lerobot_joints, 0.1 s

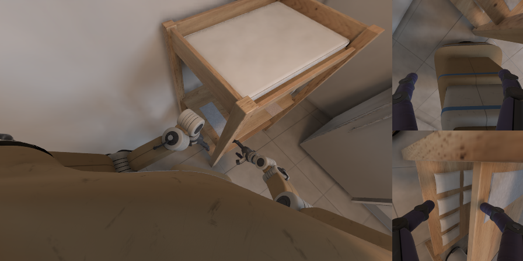R joints 8 -5 23 43 -32 -24 -46, 377 -176 469, 48 43 -77, 57 51 64, 73, tips 0 -46 146, 0 44 146. L joints 11 0 -51 102 21 -109 120, 274 71 662, 0 0 -100, 0 -100 0, 126, tips 0 75 146, 0 -74 147. Torso joints 416. Head 13 65. Camera 87 12 1262, 41 9 -91, 22 -98 0
{"right_j1.pos": 8.4, "right_j2.pos": -4.8, "right_j3.pos": 23.0, "right_j4.pos": 43.3, "right_j5.pos": -32.2, "right_j6.pos": -24.0, "right_j7.pos": -45.8, "right_grip.pos": 58, "right_thumb_x.pos": 0.0, "right_thumb_y.pos": -45.6, "right_thumb_z.pos": 146.2, "right_index_x.pos": 0.0, "right_index_y.pos": 44.5, "right_index_z.pos": 146.5, "left_j1.pos": 11.2, "left_j2.pos": 0.2, "left_j3.pos": -50.6, "left_j4.pos": 102.2, "left_j5.pos": 21.5, "left_j6.pos": -108.7, "left_j7.pos": 119.9, "left_grip.pos": 100, "left_thumb_x.pos": 0.0, "left_thumb_y.pos": 74.6, "left_thumb_z.pos": 146.0, "left_index_x.pos": 0.0, "left_index_y.pos": -74.0, "left_index_z.pos": 146.6, "t1.pos": 416.1, "pan.pos": 12.5, "tilt.pos": 65.2}

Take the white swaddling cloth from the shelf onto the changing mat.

{"right_j1.pos": 8.4, "right_j2.pos": -5.2, "right_j3.pos": 22.8, "right_j4.pos": 43.9, "right_j5.pos": -31.9, "right_j6.pos": -24.5, "right_j7.pos": -45.6, "right_grip.pos": 59, "right_thumb_x.pos": 0.0, "right_thumb_y.pos": -45.4, "right_thumb_z.pos": 146.2, "right_index_x.pos": 0.0, "right_index_y.pos": 44.8, "right_index_z.pos": 146.5, "left_j1.pos": 11.2, "left_j2.pos": 0.2, "left_j3.pos": -50.7, "left_j4.pos": 102.2, "left_j5.pos": 21.5, "left_j6.pos": -108.7, "left_j7.pos": 119.9, "left_grip.pos": 100, "left_thumb_x.pos": 0.0, "left_thumb_y.pos": 74.6, "left_thumb_z.pos": 146.0, "left_index_x.pos": 0.0, "left_index_y.pos": -74.0, "left_index_z.pos": 146.6, "t1.pos": 416.1, "pan.pos": 12.5, "tilt.pos": 65.2}
